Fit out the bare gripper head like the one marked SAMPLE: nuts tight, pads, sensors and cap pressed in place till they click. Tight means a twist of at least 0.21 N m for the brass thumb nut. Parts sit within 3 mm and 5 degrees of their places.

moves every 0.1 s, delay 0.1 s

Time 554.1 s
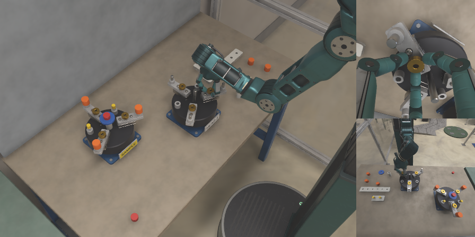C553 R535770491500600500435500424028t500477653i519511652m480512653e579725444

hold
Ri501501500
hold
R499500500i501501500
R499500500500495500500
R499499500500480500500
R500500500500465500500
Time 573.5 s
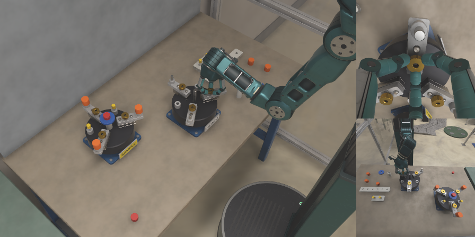C553 R535771491500600500489500401021t500481651i517510651m484509652e588728440

R500499499500506500500
R500499500500506500500
R501499500500506500500
R501499499500505500500
R500499499500504500500
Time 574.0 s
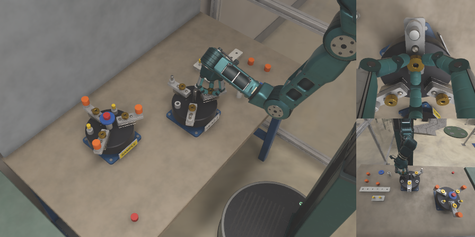C553 R535771491500600500479500402021t500481652i517510651m484509651e586728440

hold
R501499499500502500500
R501500499500503500500
R500500499500503500500
R500499499500503500500
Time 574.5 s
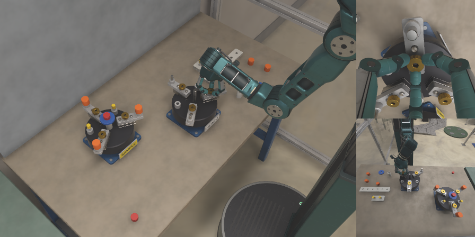C553 R535771491500600500475500403021t500481652i517510651m485509651e586728441

Ri471482478m529483479
R500500499500502500500
R500499499500503500500
hold
R500499499500503500500
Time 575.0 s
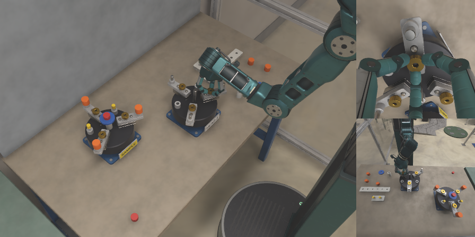C553 R535771491500600500471501404021t500481652i517510651m485509651e585727441

hold
R500499499500503501500i471482479
hold
R500499499500503500500i471482478
Ri471482478
